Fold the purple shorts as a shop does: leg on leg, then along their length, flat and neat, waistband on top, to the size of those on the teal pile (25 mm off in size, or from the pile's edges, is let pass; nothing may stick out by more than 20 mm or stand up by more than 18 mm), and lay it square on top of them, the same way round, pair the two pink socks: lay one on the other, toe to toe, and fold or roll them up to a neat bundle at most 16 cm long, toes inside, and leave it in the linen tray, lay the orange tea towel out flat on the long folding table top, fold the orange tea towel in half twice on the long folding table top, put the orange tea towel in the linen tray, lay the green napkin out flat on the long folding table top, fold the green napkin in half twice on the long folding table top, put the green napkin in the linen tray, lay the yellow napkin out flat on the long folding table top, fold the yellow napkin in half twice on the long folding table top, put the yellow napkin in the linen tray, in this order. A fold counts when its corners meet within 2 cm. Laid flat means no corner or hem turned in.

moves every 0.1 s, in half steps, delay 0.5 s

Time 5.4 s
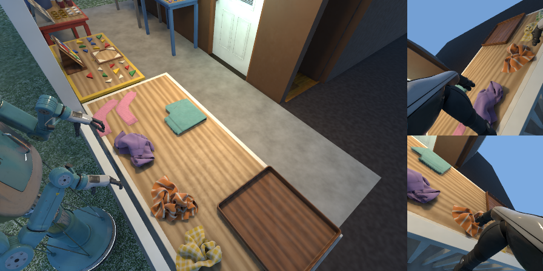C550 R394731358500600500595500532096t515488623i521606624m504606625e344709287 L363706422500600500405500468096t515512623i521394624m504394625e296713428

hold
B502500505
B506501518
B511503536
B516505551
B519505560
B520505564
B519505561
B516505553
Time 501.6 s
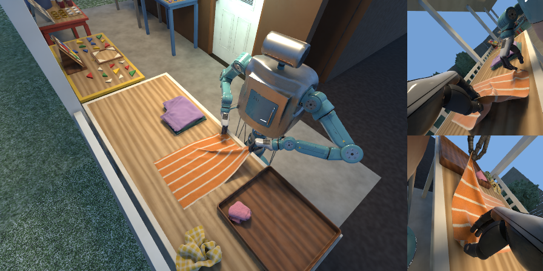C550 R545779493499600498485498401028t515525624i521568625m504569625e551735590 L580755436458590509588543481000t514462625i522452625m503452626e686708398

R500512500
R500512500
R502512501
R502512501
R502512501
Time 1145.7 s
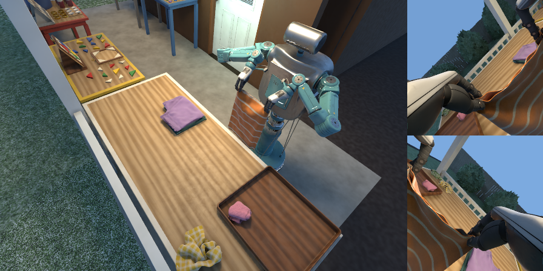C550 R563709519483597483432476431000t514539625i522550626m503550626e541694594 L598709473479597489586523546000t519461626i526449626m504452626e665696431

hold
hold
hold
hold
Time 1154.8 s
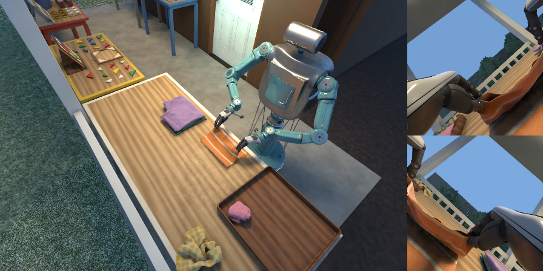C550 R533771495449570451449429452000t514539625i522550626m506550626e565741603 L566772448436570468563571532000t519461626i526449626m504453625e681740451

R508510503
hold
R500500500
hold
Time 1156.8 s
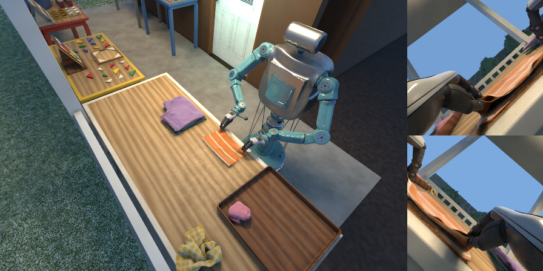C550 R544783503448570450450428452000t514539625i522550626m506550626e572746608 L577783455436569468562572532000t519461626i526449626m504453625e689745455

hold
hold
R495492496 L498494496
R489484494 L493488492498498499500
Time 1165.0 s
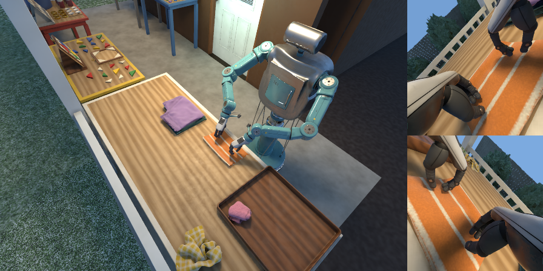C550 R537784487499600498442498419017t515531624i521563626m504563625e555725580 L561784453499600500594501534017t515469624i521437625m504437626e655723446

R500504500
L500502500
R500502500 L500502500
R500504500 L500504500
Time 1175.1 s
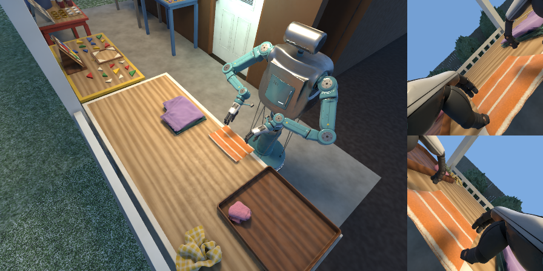C550 R556771509473592471439461431054t515512625i521581626m504581626e560735610 L589771466465592483583539539054t515488624i521419625m504419625e687732442

R510558507482502517500 L511558506489498522500
R495560496492500507500 L494562495
R486556489499500502500e507512478 L484558491
R486544489 L486546492500500500500
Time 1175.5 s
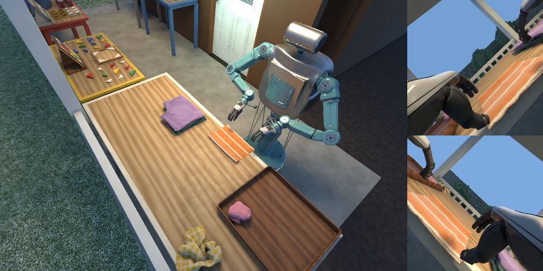C550 R562775517456578455447437444055t515512625i521581626m504582626e570741620 L597776469444577470568564536054t515488624i521419625m504419625e699738450

R490524493 L492526497
hold
L500500500
R500500500
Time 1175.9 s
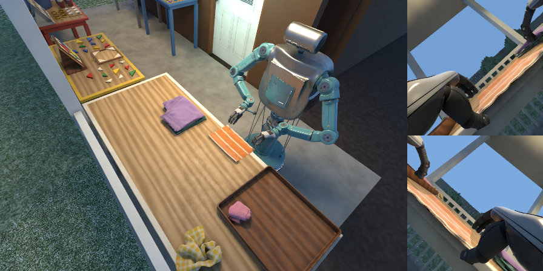C550 R562787517450570449451428450055t515512625i521581626m504582626e575746619 L597787469437570466562572533054t515488624i521419625m504419625e699744455

hold
hold
R488500489 L486498492
R477498478 L474496485
R473496472 L467494480e474498491
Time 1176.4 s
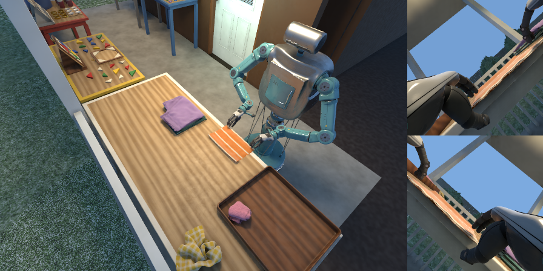C550 R561790516450570449451429450055t515512625i521581626m504582626e575746617 L596791469437570466561572533054t515488624i521419625m504419625e698745457

R475498474499500502500 L467494480
R475498474 L467494480
R474498475 L470494483
R483498482 L482496491
hold
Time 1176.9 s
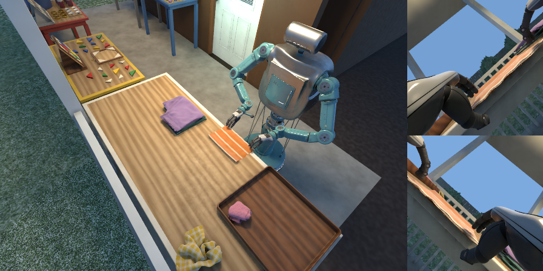C550 R558790513450570449451429450055t515512625i521581626m504582626e574746615 L593790467437570466561572533054t515488624i521419625m504419625e695745456

L500500500
hold
hold
R504498505t500506500i500494500m500494500 L504498501t500493500i500506500m500505500
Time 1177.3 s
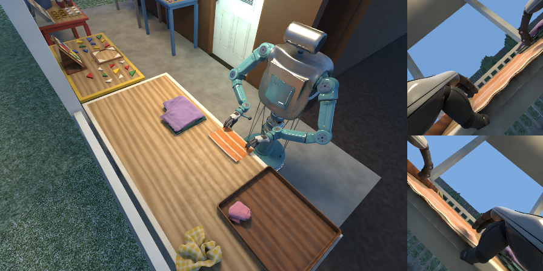C550 R552789508449569449452428450055t515512625i521581626m504582626e573747611 L586789463437570466561572533054t515488624i521419625m504419625e691745455

R508494509500500497500t500511500i500489500m500488500 L509494504t500488500i500511500m500511500
R510492510t500512500i500488500m500487500 L511492506t500487500i500512500m500512500
R508494509t500503499i500497499m500498499 L508494506t500498500i500501500m501500500
Rt500510498i500493499m500496499 L505496504t501491498i500505499m500502499
Rt500503500i500497500 Lt500498500i500503500m500504500
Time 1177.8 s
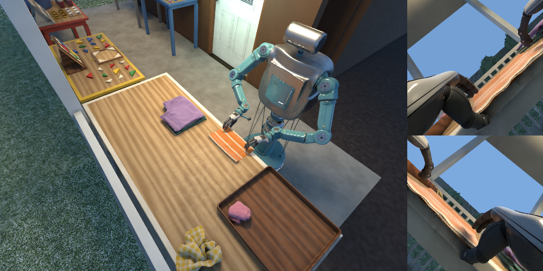C550 R552789508449569449452428450052t515513625i521580626m504580626e573747611 L586789463437570466561572533052t515487624i521420625m504420625e691744455

Rt500504499i500497499m500497499 Lt500497500m500504500
Rt501512497i500491498m500494499 Lt500502501i500499501m500499501
Rt500501500i500499500m500500501 Lt501491498i500506498m500502499
Rt500506499i500496500m500499500 Lt500499500i500501500m500502500
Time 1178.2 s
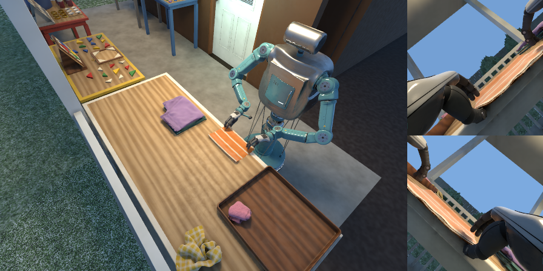C550 R554788510450570449451428450032t515524624i521570625m504571625e573746613 L588787464437570466561572533033t515476624i521429625m504427625e693744455

R502498501t499497502i500501502m500498501 L502500501t500495499i500504499
R505498504t499500501i500498501m500496500 L505500504t499501501i500500501m500502501
R505496506t500500501i500497500m500496500 L508498506t499499501i500503501m500504501
R505494506t500503501i500494500m500495500e496496502 L510498507t500498501i500503501m500505500
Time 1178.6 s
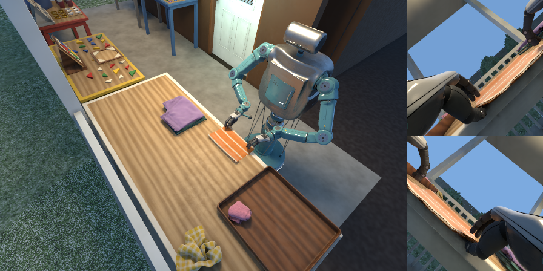C550 R554788510450570449451428450016t516533622i521562624m504565625e573746613 L588787464437570466561572533026t515473624i521433625m504430625e693744455

R505494506502502501500t500504500i500495500m500495500 L506498505t500496500i500505500m500506500
Rt500504500i500495500m500495500 L504500501t500495500i500506500m500506500
R502500501500500500500t500505500i500494500m500495500 Lt500495500i500506500m500505500
Ri500495500m500495500 Lt500496500i500506500m500506500
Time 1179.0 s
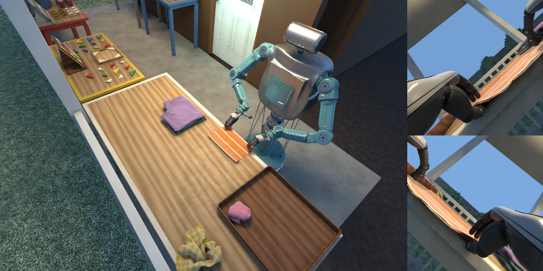C550 R555788510450570449451428450016t515532624i521561625m504563625e573746614 L589787465437570466561572533020t515470624i521436625m504434626e693744455

Rt500505500i500494499m500495500 Lt500495500i500507500m500506500
Rt500506499i500493498m500494499 Lt500495500i500507500m500506500
Rt500506499i500493498m500494499 Lt500495500i500508498m500506499
Rt500503499i499498499m500493499 Lt500497499m500507499
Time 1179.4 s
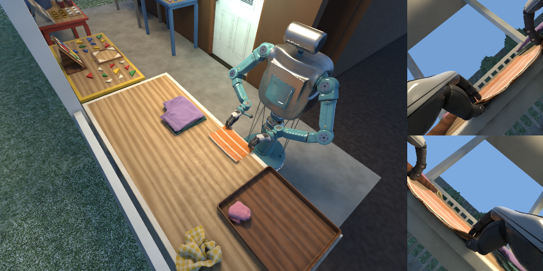C550 R556787511449570449451428450005t515536624i521555626m504557625e573746614 L590787465437570466562572533008t515465624i521442626m504441626e694744455

Rt500508498i499496499m500497499 Lt500490497i499508497m500504498
Rt501520494i498489496m501494497 Lt501478493i498515495m500507496
Rt503530488i498482492m501491494 Lt503468487i497521491m501510494
Rt504534485i498479490m501488493 Lt503467485i497523490m501511494
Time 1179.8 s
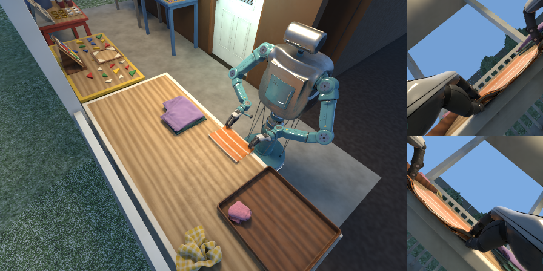C550 R556787511450570449451428450002t515535626i522552626m504553626e573746614 L590787465437570466561572533002t515464626i522447627m504447627e694744455

Ri498479490 Lt503467485m501512494
hold
R500502500t504533485
L500500500t503466484i497523489
R498490499 L497488500
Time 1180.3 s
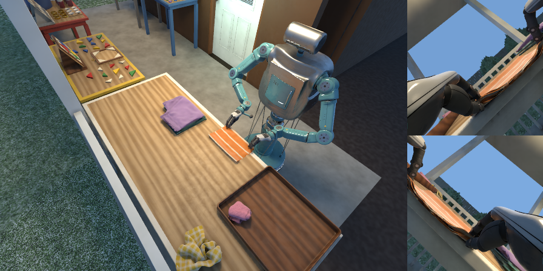C550 R556787511450570449451428450000t515537625i521552626m503552626e573746614 L590787465437570466561572533000t516463626i522448626m504448626e694744455

R498474496501500498500 L494472501500500497500
R495454494505500496500 L491452498502500494500m502512493
R495440494506500495500 L490440497505500494500e495478474
R492430491505500494500e472476501 L489432494505500494500
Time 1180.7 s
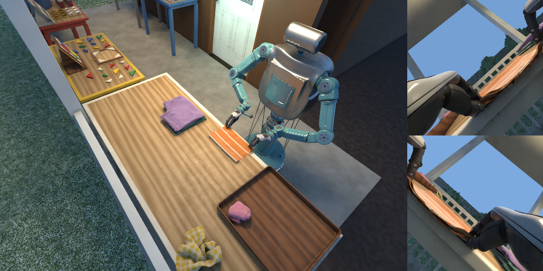C550 R556787511449570449451428450000t515537625i521552626m502552626e573746614 L590787465437570466561572533000t515463626i521448626m503448626e694744455

R490430490504500495500 L488432493503500492500
R487430488505500496500 L486432492502500494500m504511494
R486430489506500495500 L486432492502500494500
R482432487506500495500e468472486 L484434488505500494500
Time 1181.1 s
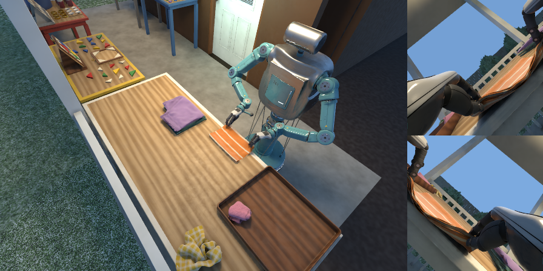C550 R555779510451572451449431448000t515538625i521552626m502551626e570744615 L589778465439572467564569534000t515463626i521448626m501449626e694741452

R481436486504500495500 L482436487505500494500m500512493
R482438484504500495500 L479436484502500494500e471470476
R480436483505500494500 L478436486502500494500
R479434484506500495500 L476434485505500494500
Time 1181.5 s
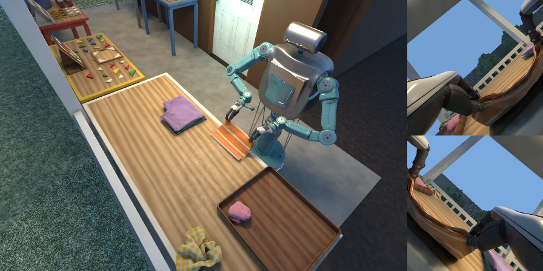C550 R552764508454576454447435446000t515538625i521552626m502551626e565739614 L586764463443576469567565536000t516463626i521448626m505448626e691737447

R478434486505500496500e469466474 L478434486505500494500
R480434487504500495500 L478434489502500494500
R477434488502500497500 L479436492
R477434490 L478436493501500498500e462470487
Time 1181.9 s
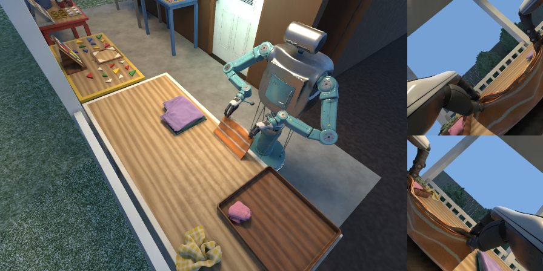C550 R549751505457579456444439444000t515538625i521552626m502551626e559733609 L582751461446579471570561537000t515463626i521448626m502449626e686731442

R475438494501500498500 L475436494
R478448496 L476448495501500498500
R481462498e486472495 L484462495
R490480500 L492478497
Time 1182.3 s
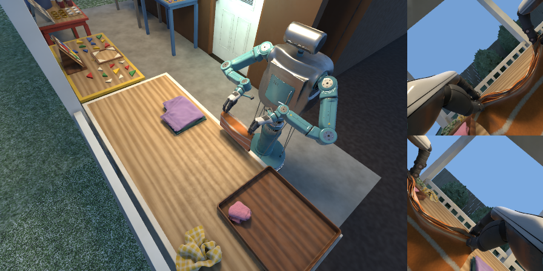C550 R544737502459582459443442442000t515538625i521552626m502551626e553727604 L577737458449582472572558538000t515463626i521448626m502449626e679725439

hold
R500500500
hold
hold
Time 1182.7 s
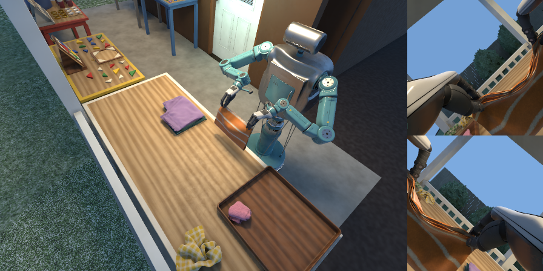C550 R540726501460582460442443441000t515538625i521552626m502551626e549721602 L573727457450583473573556539000t515463626i521448626m502449626e672720437

hold
hold
hold
hold
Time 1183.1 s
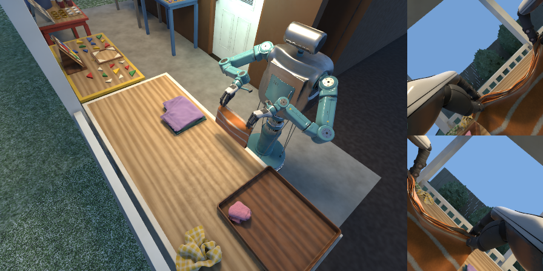C550 R539725501460582459442443442000t515538625i521552626m502551626e549720602 L573726457450582473573557539000t515463626i521448626m502449626e672720437

hold
hold
hold
hold
